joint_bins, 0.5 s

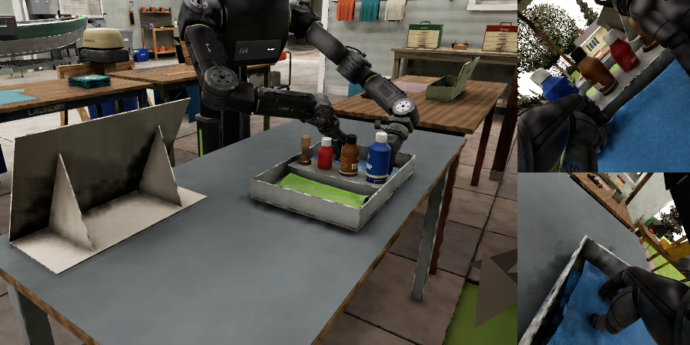R joints 52 18 -81 82 73 -51 -35, 450 58 830, 0 -4 -100, 0 100 -4, 30, tips 12 18 104, 18 61 106, 3 61 106, -11 61 102, -24 62 92. L joints 56 14 -64 36 110 -54 -83, 613 64 834, 5 -21 -98, -22 95 -21, 0, tips 16 -41 101, 18 -53 107, 3 -47 105, -11 -42 102, -23 -44 92. Torso joints 793. Base. Camera 1243 -851 1260, -74 56 -37, 61 79 0

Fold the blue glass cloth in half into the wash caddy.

131 130 127 127 136 120 112 97 128 128 128 128 128 127 128 128 128 128 128 128 128 128 128 128 128 128 128 128 128 128 0 128 128 128 128 128 128 128 128 128 128 128 128 128 128 128 128 128 128 128
